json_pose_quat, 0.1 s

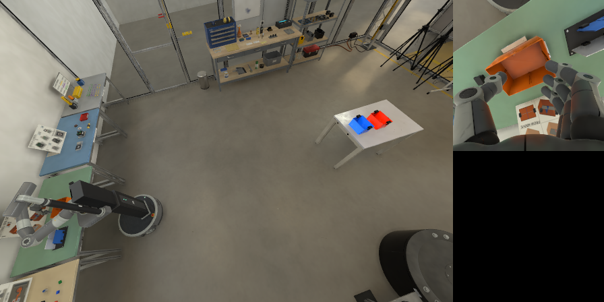R 435 -300 1015, 5 -1 -100, 77 64 3, 73, tips 0 -56 176, 30 40 178, 0 40 178, -30 40 178. Base. Camera -1052 1201 2584, -24 -44 -86, -79 60 -9
{"arm": {"position": [0.435, -0.300, 1.015], "rotation": [0.024, 0.426, 0.905, 0.007], "gripper": 0.073, "thumb": [0.000, -0.056, 0.176], "index": [0.030, 0.040, 0.178], "middle": [0.000, 0.040, 0.178], "ring": [-0.030, 0.040, 0.178]}, "base": [0.000, 0.000, 0.000]}

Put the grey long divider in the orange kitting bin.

{"arm": {"position": [0.458, -0.270, 1.005], "rotation": [0.028, 0.495, 0.868, 0.018], "gripper": 0.052, "thumb": [0.000, -0.044, 0.176], "index": [0.030, 0.028, 0.178], "middle": [0.000, 0.028, 0.178], "ring": [-0.030, 0.028, 0.178]}}
